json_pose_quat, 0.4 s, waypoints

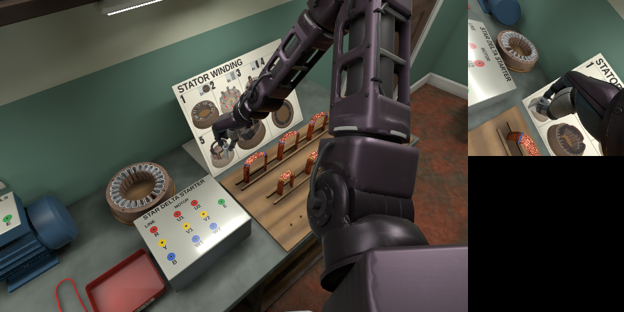R 237 -498 163, 0 0 -100, 90 -45 0, 2, tips 13 28 104, 14 47 106, 6 37 57, -8 35 51, -18 34 46. Base. Camera 210 4 674, 1 -67 -74, -100 3 -4
{"arm": {"position": [0.237, -0.498, 0.163], "rotation": [0.001, 0.850, 0.526, -0.002], "gripper": 0.002, "thumb": [0.013, 0.028, 0.104], "index": [0.014, 0.047, 0.106], "middle": [0.006, 0.037, 0.057], "ring": [-0.008, 0.035, 0.051], "little": [-0.018, 0.034, 0.046]}, "base": [0.000, 0.000, 0.000]}

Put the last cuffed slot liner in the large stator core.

{"arm": {"position": [0.306, -0.473, 0.164], "rotation": [0.000, 0.702, 0.712, -0.001], "gripper": 0.000, "thumb": [0.014, 0.034, 0.103], "index": [0.014, 0.042, 0.104], "little": [-0.018, 0.034, 0.045]}, "base": [0.000, 0.000, 0.001]}
